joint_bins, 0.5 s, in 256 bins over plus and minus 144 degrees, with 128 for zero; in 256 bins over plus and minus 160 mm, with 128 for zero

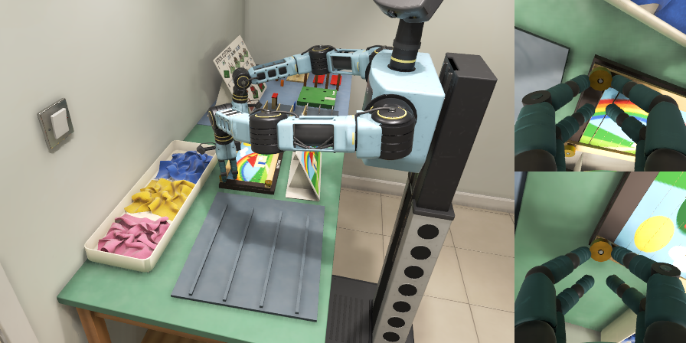R joints 75 44 -88 67 -96 73 82, 582 -298 51, 7 5 -100, -54 84 0, 20, tips 18 -17 132, 19 19 131, -19 15 130, -19 -15 130. L joints 82 4 -104 57 -84 75 -13, 523 -1 49, -8 -4 -100, 42 -91 0, 20, tips 19 19 131, 19 -18 131, -19 -14 130, -19 14 130. Torso joints 708. Base. Camera 181 1044 798, 19 -81 -56, -97 -24 2

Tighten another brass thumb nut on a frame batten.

128 128 128 128 126 128 152 39 128 128 128 128 129 129 128 128 128 128 128 128 128 128 128 129 127 129 105 10 128 126 128 128 130 127 128 130 128 128 126 128 128 128 128 128
